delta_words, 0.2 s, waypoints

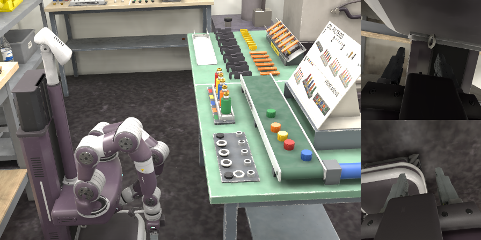R -151 1253 1293, -1 100 1, 3 1 -100, 52. L -457 1376 1613, -88 46 -14, 15 -2 -99, 57. Base. Camera 1683, -2 47 88, 100 4 0

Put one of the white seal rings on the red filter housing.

R down 1 tipaway 0 L left 19 down 9 near 5 ccw 2 tipleft 1 B500500500
